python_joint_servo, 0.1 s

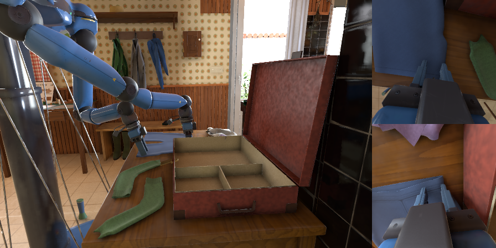R joints -39 49 32 -4 -76 40, 571 168 20, 10 0 -99, 1 -100 0, 36. L joints -33 -20 124 -10 -90 32, 344 93 20, 31 0 -95, 0 -100 0, 36. Torso joints 617. Base. Camera 502 -858 388, 5 97 -24, 100 -6 -2
right.servo_j([-0.686, 0.849, 0.562, -0.065, -1.329, 0.694])
right.gripper.move(0.036)
left.servo_j([-0.569, -0.342, 2.172, -0.173, -1.562, 0.550])
left.gripper.move(0.036)
torso.move(0.617)
base.move(0.000, 0.000, 0.000)

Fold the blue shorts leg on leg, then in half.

right.servo_j([-0.686, 0.854, 0.544, -0.065, -1.316, 0.695])
left.servo_j([-0.569, -0.342, 2.166, -0.172, -1.555, 0.551])
